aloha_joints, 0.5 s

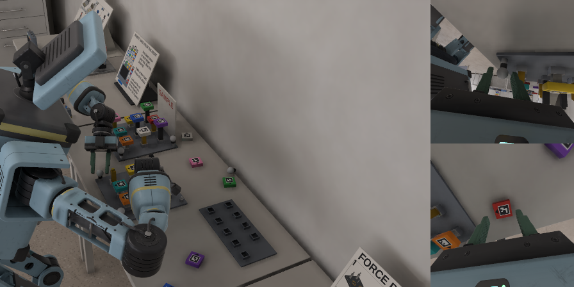R joints 98 62 -79 136 80 -92 80, 359 -251 59, 0 0 -100, -14 -99 0, 57. L joints 105 56 -101 127 -67 46 117, 313 91 48, -32 -67 -67, 90 -43 1, 38. Torso joints 403. Base. Camera -59 -1319 1114, 43 72 -55, 88 -48 6
[1.827, 0.970, -1.763, 2.218, -1.161, 0.808, 2.045, 0.35, 1.707, 1.089, -1.371, 2.368, 1.392, -1.614, 1.405, 0.52, 0.403, 0.000, 0.000, 0.000]

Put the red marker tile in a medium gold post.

[1.981, 1.003, -1.735, 2.264, -1.193, 0.941, 2.209, 0.38, 1.707, 1.089, -1.371, 2.368, 1.392, -1.614, 1.404, 0.52, 0.403, 0.000, 0.000, 0.000]
